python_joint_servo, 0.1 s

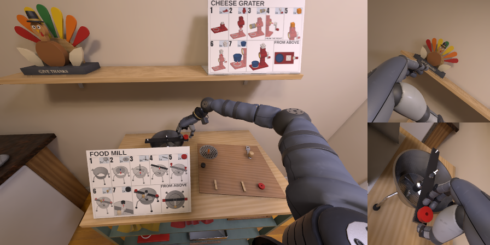R joints 90 51 -98 79 117 -53 -45, 607 -247 176, 0 0 -100, 46 89 0, 34, tips 15 22 124, 24 71 125, 6 71 125, -10 40 66, -22 39 60. L joints 17 46 55 140 83 -75 80, 373 329 550, 59 -80 -10, -78 -53 -34, 96, tips 15 12 123, 21 -106 124, 4 -106 125, -13 -107 122, -28 -104 102. Torso joints 799. Base. Camera 131 -35 646, 75 -31 -58, -39 -92 0
right.servo_j([1.569, 0.896, -1.717, 1.380, 2.046, -0.926, -0.788])
right.gripper.move(0.034)
right.move_thumb(0.015, 0.022, 0.124)
right.move_index(0.024, 0.071, 0.125)
right.move_middle(0.006, 0.071, 0.125)
right.move_ring(-0.010, 0.040, 0.066)
right.move_little(-0.022, 0.039, 0.060)
left.servo_j([0.290, 0.810, 0.961, 2.443, 1.445, -1.301, 1.391])
left.gripper.move(0.096)
left.move_thumb(0.015, 0.012, 0.123)
left.move_index(0.021, -0.106, 0.124)
left.move_middle(0.004, -0.106, 0.125)
left.move_ring(-0.013, -0.107, 0.122)
left.move_little(-0.028, -0.104, 0.102)
torso.move(0.799)
base.move(0.000, 0.000, 0.000)

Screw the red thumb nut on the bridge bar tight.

right.servo_j([1.501, 0.767, -1.603, 1.123, 2.181, -1.254, -1.291])
right.gripper.move(0.035)
right.move_ring(-0.010, 0.040, 0.065)
left.servo_j([0.290, 0.810, 0.959, 2.442, 1.444, -1.301, 1.390])
